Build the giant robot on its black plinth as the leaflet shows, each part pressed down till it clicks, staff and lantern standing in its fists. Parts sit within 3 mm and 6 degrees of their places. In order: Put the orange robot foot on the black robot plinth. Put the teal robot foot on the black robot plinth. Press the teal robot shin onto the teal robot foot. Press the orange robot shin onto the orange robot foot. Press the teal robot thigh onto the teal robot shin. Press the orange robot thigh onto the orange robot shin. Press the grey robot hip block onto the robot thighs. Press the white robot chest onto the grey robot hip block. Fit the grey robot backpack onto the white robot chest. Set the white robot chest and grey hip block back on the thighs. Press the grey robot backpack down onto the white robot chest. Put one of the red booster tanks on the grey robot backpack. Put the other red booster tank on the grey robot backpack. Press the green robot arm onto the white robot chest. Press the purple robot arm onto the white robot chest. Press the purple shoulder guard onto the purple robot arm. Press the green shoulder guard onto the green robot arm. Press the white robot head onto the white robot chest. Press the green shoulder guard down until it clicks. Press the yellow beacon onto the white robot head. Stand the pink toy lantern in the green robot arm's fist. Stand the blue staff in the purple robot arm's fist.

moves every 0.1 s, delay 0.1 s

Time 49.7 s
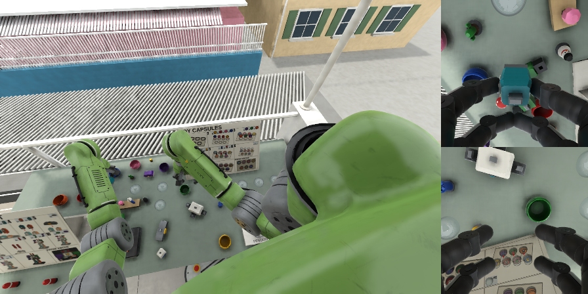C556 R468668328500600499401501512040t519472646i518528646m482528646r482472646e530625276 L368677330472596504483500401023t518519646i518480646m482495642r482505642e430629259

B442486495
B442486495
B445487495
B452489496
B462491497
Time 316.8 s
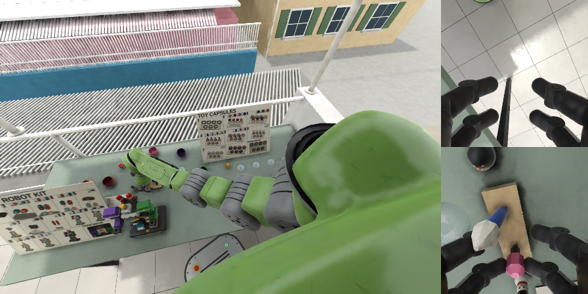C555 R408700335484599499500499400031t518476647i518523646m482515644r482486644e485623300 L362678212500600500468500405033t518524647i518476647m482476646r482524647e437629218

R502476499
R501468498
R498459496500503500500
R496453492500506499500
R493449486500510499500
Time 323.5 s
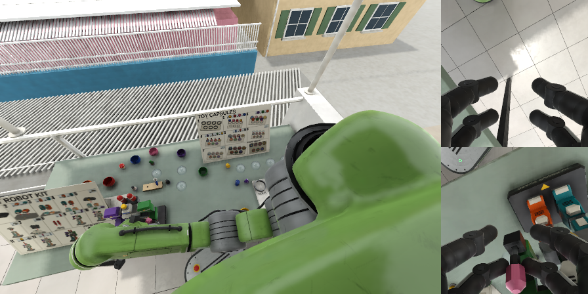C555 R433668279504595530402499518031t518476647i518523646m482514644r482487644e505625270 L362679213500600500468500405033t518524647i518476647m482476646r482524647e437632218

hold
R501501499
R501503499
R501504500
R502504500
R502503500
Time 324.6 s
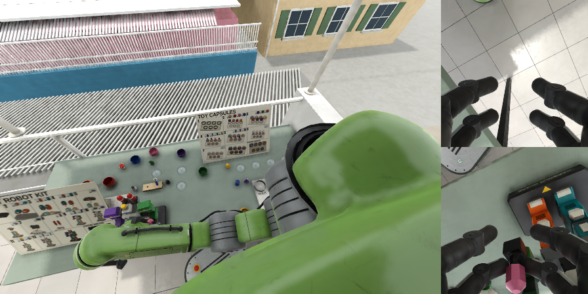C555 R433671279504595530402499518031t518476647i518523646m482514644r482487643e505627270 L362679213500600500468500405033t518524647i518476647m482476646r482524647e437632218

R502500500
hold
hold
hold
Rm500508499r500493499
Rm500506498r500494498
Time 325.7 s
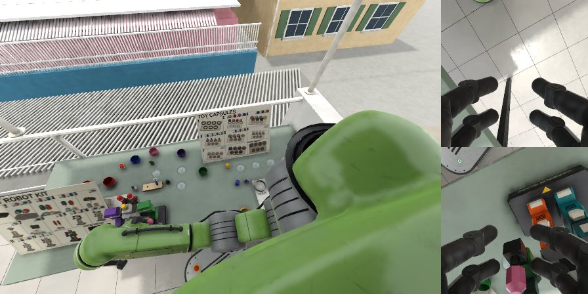C555 R433672279504595530402499518031t518476647i518523646m482529644r482471644e506627270 L362679213500600500468500405033t518524647i518476647m482476646r482524647e437632218

Rm500503502r500496502
hold
hold
R501494500t500494500i500507500m500496500r500504500
R501487500
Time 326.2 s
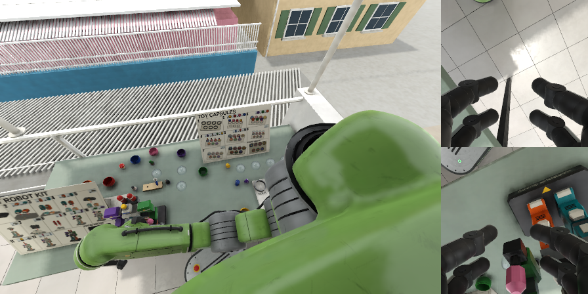C555 R433671279504595530402499518034t518475647i518524646m482534647r482466646e506627270 L362679213500600500468500405033t518524647i518476647m482476646r482524647e437632218

R501477499m500496500
R500468499
R494462498499500500500
R486459496498501500500
R473461497496501500500
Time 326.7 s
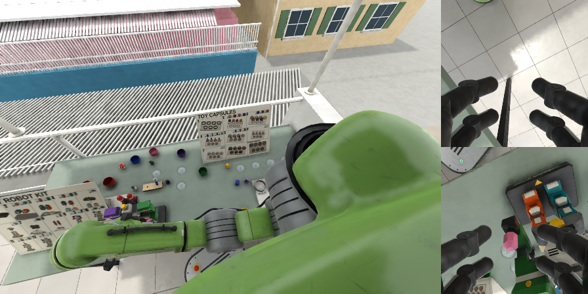C555 R429653278504596528402499518044t518470647i518530646m482530647r482469646e500616269 L361679213500600500468500405033t518524647i518476647m482476646r482524647e436632218

R463465500494501500500
R458470510492500501500
R460475523491500502500
R468479538491500503500
R479484549492501503500
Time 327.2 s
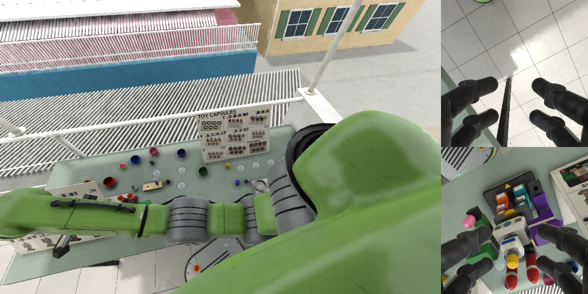C555 R409639287504599514402501519044t518470647i518530646m482530647r482469646e481602276 L362679213500600500468500405033t518524647i518476647m482476646r482524647e438632218

R491492556493501502500
R499500558494500502500
R505514554496500502500
R508527547497500502500
R509539539498500502500
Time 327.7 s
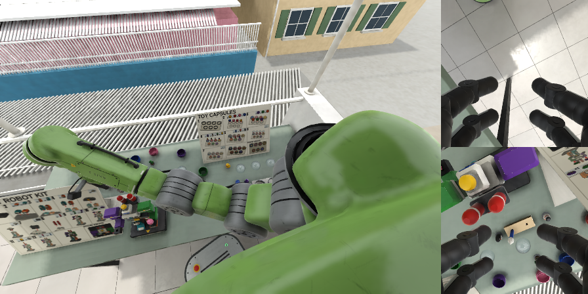C555 R407643315502600503402501520044t518470647i518530646m482530647r482469646e477604291 L362679212500600500468500405033t518524647i518476647m482476646r482524647e437632218

R510547533498500501500
R512552530
R513552528499500501500
R514549524
R515543520
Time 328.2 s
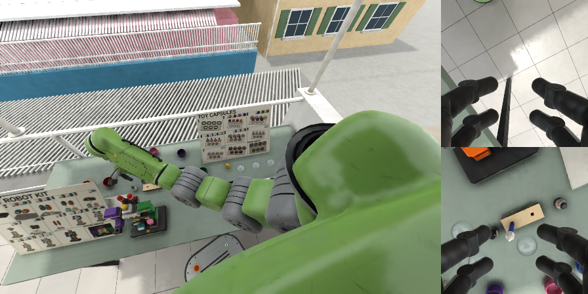C555 R413669331501600500402501520044t518470647i518530646m482530647r482469646e482618299 L362679212500600500468500405033t518524647i518476647m482476646r482524647e437632218

R513532513500500501500
R509520507
R505509503500500501500
hold
hold
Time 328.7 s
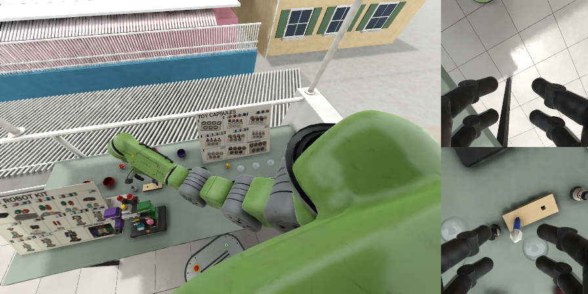C555 R416679336500600499402500520044t518470647i518530646m482530647r482469646e485622300 L362679212500600500468500405033t518524647i518476647m482476646r482524647e437632218

hold
R502505500t500504500i500496500m500496500r500504500
R501512499
R501522498i500496500m500496500r500504500
R500530497t500503499i500495499m500495499r500505499
R499533496t500510498i500487497m500486497r500513497
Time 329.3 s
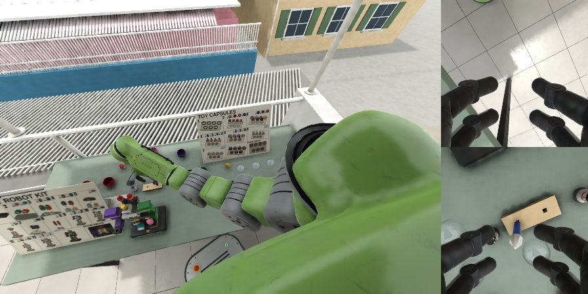C555 R416687335501600499402501520036t518474646i518526646m482526646r482473646e484623300 L362679212500600500468500405033t518524647i518476647m482476646r482524647e437632218

R499532496t500501500i500499500m500498500r500501500
R499525497t500497501i500503501m500504501r500497501
R500515497r500494502
R501506498
hold
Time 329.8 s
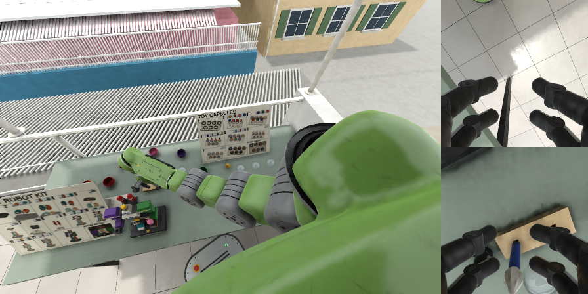C555 R416700334501600499402501520033t518475647i518524646m482525646r482475646e483624300 L362679212500600500468500405033t518524647i518476647m482476646r482524647e437632218

R501499500
hold
Rm500491500r500509500
Rm500485495r500515495
Rm500485495r500515495
Rm500486494r500515494
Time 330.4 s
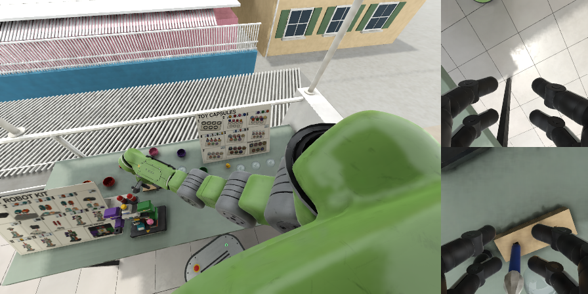C555 R415700334500600500402500520034t518475647i518525646m482515644r482485644e483624300 L362679212500600500468500405033t518524647i518476647m482476646r482524647e437632218

Rm500486493r500514493
Rr500514493
hold
Rm500487494
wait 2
R501499499
R501499498
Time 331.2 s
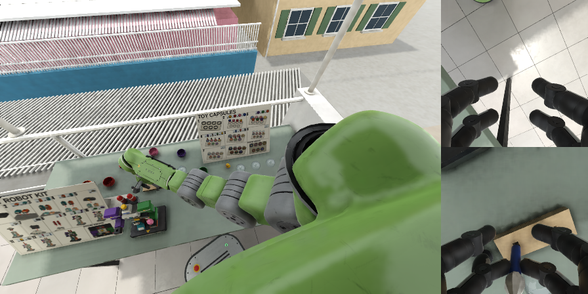C555 R415700334500600500402500520034t518474647i518525646m482512642r482489642e483624300 L362679212500600500468500405033t518524647i518476647m482476646r482524647e437632218

R500499497
R500499497
hold
hold
hold
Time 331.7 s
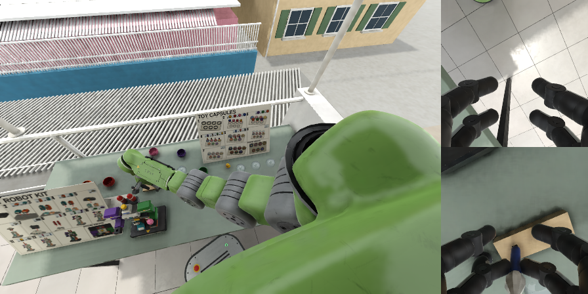C555 R415700333500600500402500520034t518474647i518525646m482512642r482489642e483624299 L362679212500600500468500405033t518524647i518476647m482476646r482524647e437632218

R501495500
R501490499
R501480499
R501470498
R500458497
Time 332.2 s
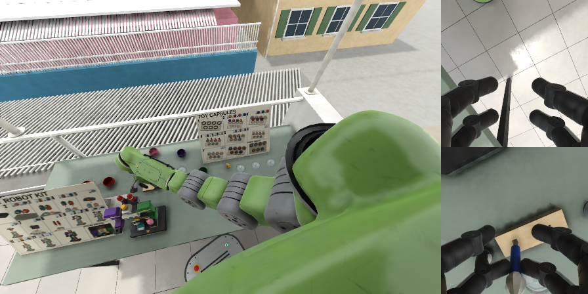C555 R414692332500600500402500520034t518474647i518525646m482512642r482489642e484624298 L362679212500600500468500405033t518524647i518476647m482476646r482524647e437632218

R499450494
R496445491
R494444488500499499500
R491445483500498499500
R489446477500498499500
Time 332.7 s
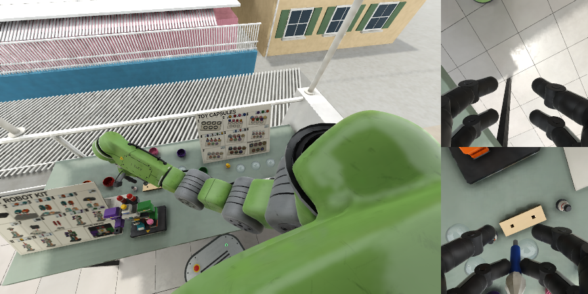C555 R411664327499600500402499519034t518474647i518525646m482512642r482489642e481617297 L362679212500600500468500405033t518524647i518476647m482476646r482524647e437632218

R488448473500498499500
R488449470500498499500
R488453466501497499500
R489459461501496499500
R490470455500496499500
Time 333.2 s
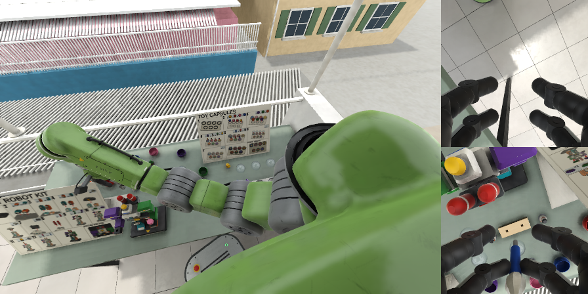C555 R404639310500600502401500514034t518474647i518525646m482512642r482489642e474602290 L362679212500600500468500405033t518524647i518476647m482476646r482524647e437632218

R492480450500496499500
R495494447501496499500
R498505446501496500500
R501517449500496500500
R503525457500496500500
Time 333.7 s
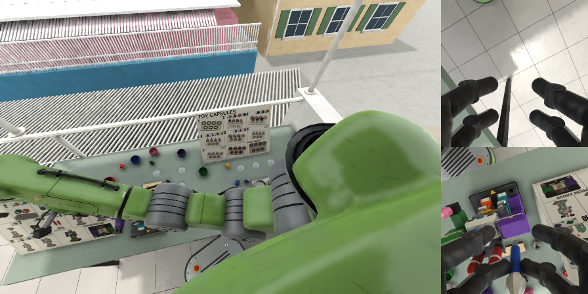C555 R401637282501600503400501506034t518474647i518525646m482512642r482489642e473602277 L362679213500600500468500405033t518524647i518476647m482476646r482524647e437632218

R504533470
R504538481500499500500
R503537491
R502533497
R502524500
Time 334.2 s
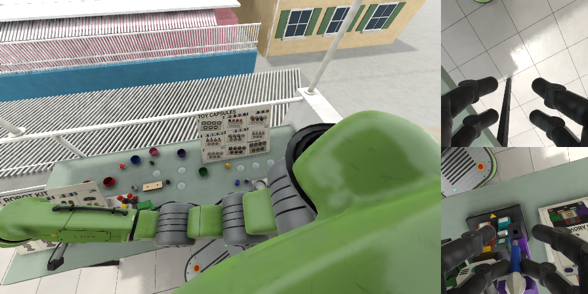C555 R401656273502600504400502504034t518474647i518525646m482512642r482489642e475616272 L362679213500600500468500405033t518524647i518476647m482476646r482524647e437632218

R502515500
R502506500
R502501500
hold
hold
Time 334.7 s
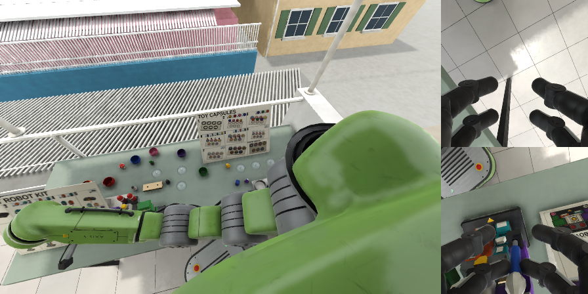C555 R402661273501600504400501504034t518474647i518525646m482512642r482489642e475618272 L362679213500600500468500405033t518524647i518476647m482476646r482524647e437632218

R502501500504500500500
R502502500507501500500
R502503500505501500500
R502502499502500500500
hold
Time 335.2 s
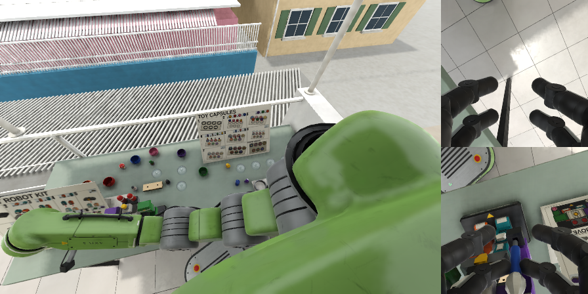C555 R402662273502599510400501505034t518474647i518525646m482512642r482489642e476619270 L362679213500600500468500405033t518524647i518476647m482476646r482524647e437632218

hold
hold
R501501500
R501502500
R502503500
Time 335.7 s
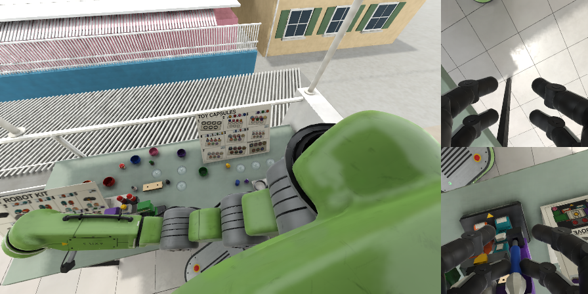C555 R401662273502599511400501505034t518474647i518525646m482512642r482489642e475619270 L362679213500600500468500405033t518524647i518476647m482476646r482524647e437632218

R502503500
R502504500
R502505500
hold
hold
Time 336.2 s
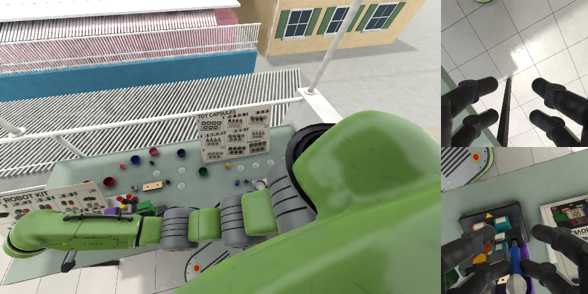C555 R401663273501599511400501505034t518474647i518525646m482512642r482489641e475619270 L362679213500600500468500405033t518524647i518476647m482476646r482524647e437632218

R503502500
R503500500
R503499500
R502498500
R502498498
R502498497
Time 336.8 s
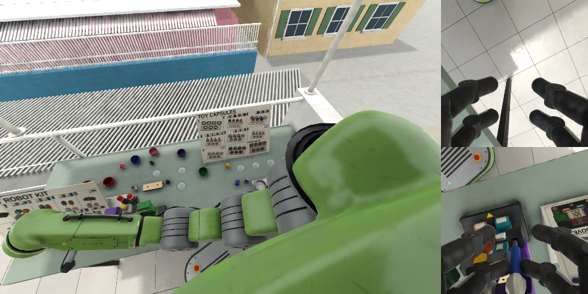C555 R402662273502599511400501505034t518474647i518525646m482512642r482489642e476619270 L362679213500600500468500405033t518524647i518476647m482476646r482524647e437632218

hold
hold
hold
hold
R501499501
hold
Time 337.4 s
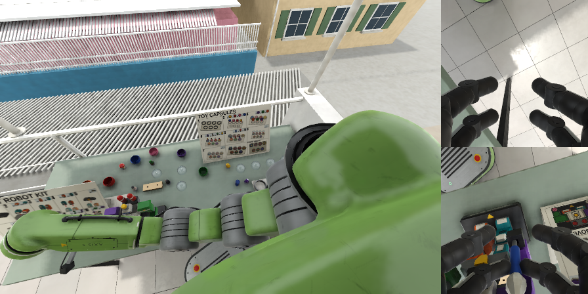C555 R402662273502599510400501505034t518474647i518525646m482512642r482489642e476619270 L362679213500600500468500405033t518524647i518476647m482476646r482524647e437632218

hold
R502501499
R502502499
R501502500
R501501500
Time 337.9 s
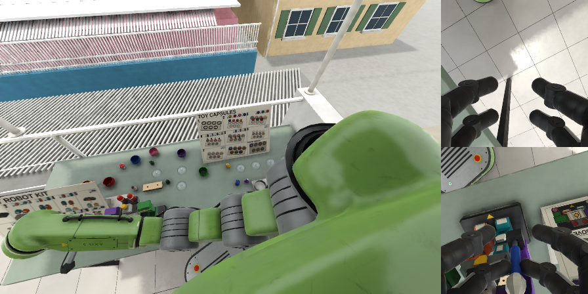C555 R402663273502599510400501505034t518474647i518525646m482512642r482489642e476619270 L362679213500600500468500405033t518524647i518476647m482476646r482524647e437632218

R502501500
hold
hold
hold
R502500499
R502502499
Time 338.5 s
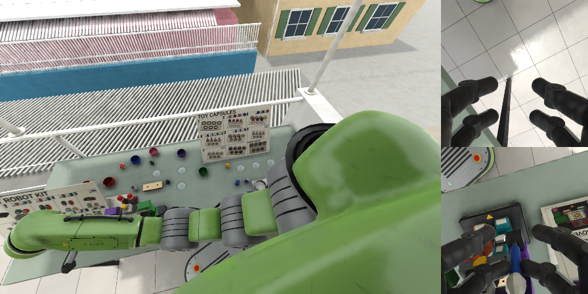C555 R402663273502599510400501505034t518474647i518525646m482512642r482489642e476619270 L362679213500600500468500405033t518524647i518476647m482476646r482524647e437632218

R502503499
R502503500
R502503500
R502503500
R502503499
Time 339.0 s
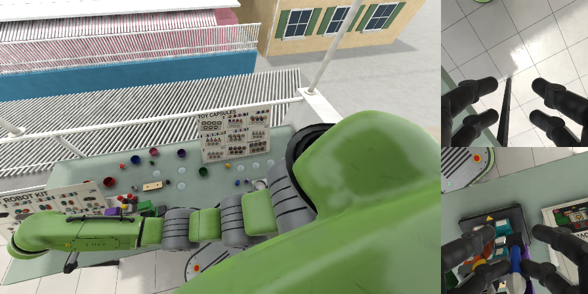C555 R402665273502599511400501505034t518474647i518525646m482512642r482489642e476620270 L362679213500600500468500405033t518524647i518476647m482476646r482524647e437632218

hold
R501501500
hold
R502500500
hold
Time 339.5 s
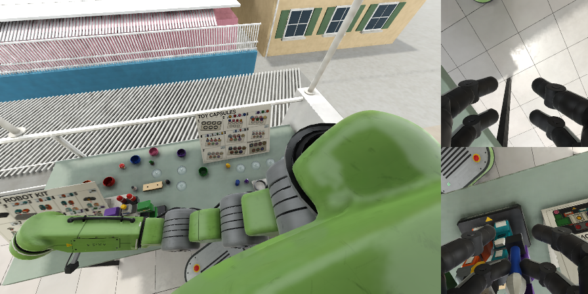C555 R402666273502599511400501505034t518474647i518525646m482512642r482489642e476620270 L362679213500600500468500405033t518524647i518476647m482476646r482524647e437632218

hold
Rm500507498r500494498
hold
Rr500494498
Rm500510501r500491501
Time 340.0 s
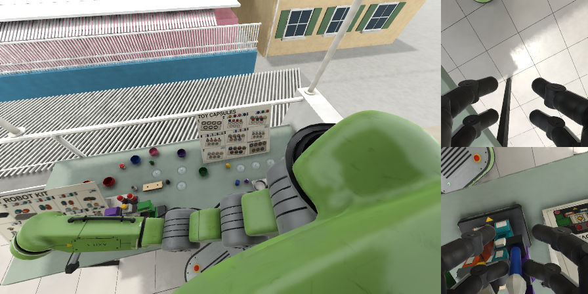C555 R402667273502599511400501505034t518474647i518525646m482517640r482484640e476620270 L362679213500600500468500405033t518524647i518476647m482476646r482524647e437632218

Rm500515504r500485504
Rr500486504
Rm500508503r500491503
Rm500504503r500495503
Rm500503502r500496502
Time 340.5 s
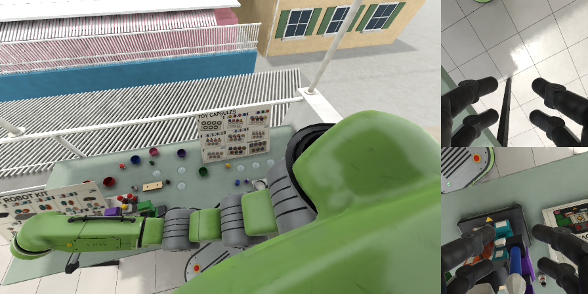C555 R402666273502599510400501505035t518474647i518525646m482534646r482467645e476620270 L362679213500600500468500405033t518524647i518476647m482476646r482524647e437632218

Rm500502502r500497502
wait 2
R502495500t500496500i500505500m500495500r500504500
R502489500
R502480500m500496500r500504500
R503471502
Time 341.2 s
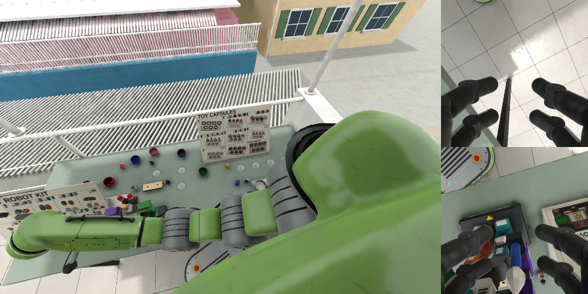C555 R402662273501599510400501504043t518471647i518529646m482530647r482469646e476619270 L362679213500600500468500405033t518524647i518476647m482476646r482524647e437632218

R505463508
R508457514
R513457524499500500500
R518462533
R523471542499500499500
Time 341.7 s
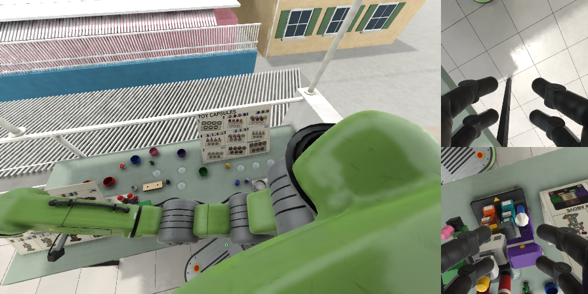C555 R407641283500600509400500504043t518470647i518530646m482530647r482470646e479607275 L362679213501600500468500405033t518524647i518476647m482476646r482524647e437632218

R526480547499500499500
R527490550498500499500
R527498552
R527507552499500499500
R527513551499500500500
